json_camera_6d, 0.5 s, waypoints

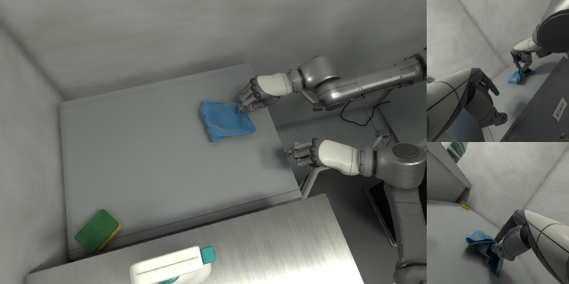R 84 -92 854, -61 45 65, -76 -10 -65, 0, tips 17 43 133, 18 58 135, 7 48 68, -11 47 60. L 222 42 778, -49 25 84, 84 38 38, 29, tips 13 -20 134, 17 -82 136, 7 -47 80, -11 -44 71. Camera 1504, 1 -41 -91
{"right": {"position": [0.084, -0.092, 0.854], "rotation": [0.223, 0.889, -0.401, -0.757, -0.101, -0.645], "gripper": 0.000, "thumb": [0.017, 0.043, 0.133], "index": [0.018, 0.058, 0.135], "middle": [0.007, 0.048, 0.068], "ring": [-0.011, 0.047, 0.060]}, "left": {"position": [0.222, 0.042, 0.778], "rotation": [0.227, -0.890, 0.396, 0.841, 0.384, 0.381], "gripper": 0.029, "thumb": [0.013, -0.020, 0.134], "index": [0.017, -0.082, 0.136], "middle": [0.007, -0.047, 0.080], "ring": [-0.011, -0.044, 0.071]}}

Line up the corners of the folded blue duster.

{"right": {"position": [0.079, -0.097, 0.840], "rotation": [0.223, 0.888, -0.402, -0.793, -0.075, -0.604], "gripper": 0.000, "thumb": [0.020, 0.070, 0.120], "index": [0.023, 0.031, 0.120], "middle": [0.007, 0.048, 0.068], "ring": [-0.011, 0.047, 0.060]}, "left": {"position": [0.222, 0.042, 0.778], "rotation": [0.227, -0.890, 0.395, 0.841, 0.384, 0.381], "gripper": 0.029, "thumb": [0.013, -0.020, 0.134], "index": [0.016, -0.082, 0.136], "middle": [0.007, -0.047, 0.080], "ring": [-0.011, -0.044, 0.072]}}
